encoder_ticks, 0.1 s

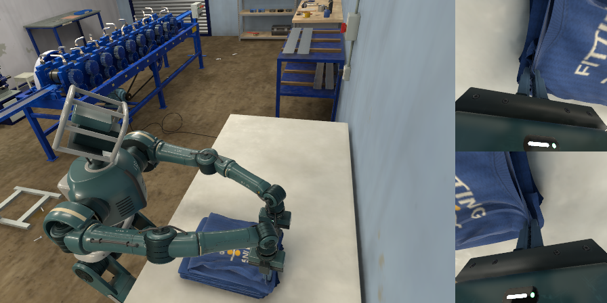R joints 96 2 -116 33 -65 80 120, 637 -101 898, 2 1 -100, 100 -5 2, 3. L joints 91 -3 -104 25 -78 84 -65, 641 74 893, 3 0 -100, -100 5 -3, 7. Torso joints 344. Base. Camera 717 -660 1817, -25 77 -58, 96 26 -7
3138,2072,728,2420,1305,2960,3416,3,3084,2013,870,2329,1158,3001,1304,7,344,0,0,2048

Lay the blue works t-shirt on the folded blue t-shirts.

3135,2069,728,2413,1304,2960,3413,1,3084,2012,870,2328,1157,3000,1304,7,344,0,0,2048
